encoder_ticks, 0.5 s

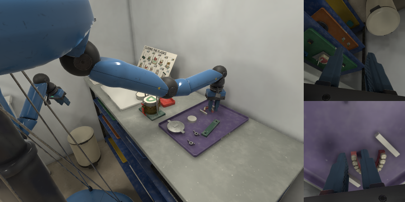R joints 52 52 43 0 -96 -59, 463 -713 27, -1 0 -100, -12 99 0, 24. L joints 0 -10 139 0 -104 -2, 417 217 54, 42 0 -91, 2 100 1, 38. Torso joints 646. Base. Camera -365 -518 580, 84 17 -52, 16 -99 -6
2643,2642,2543,2046,956,1377,24,2052,1933,3630,2050,864,2030,38,646,0,0,2048

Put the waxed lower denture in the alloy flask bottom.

2643,2644,2527,2046,971,1377,20,2052,1932,3630,2050,864,2030,38,646,0,0,2048
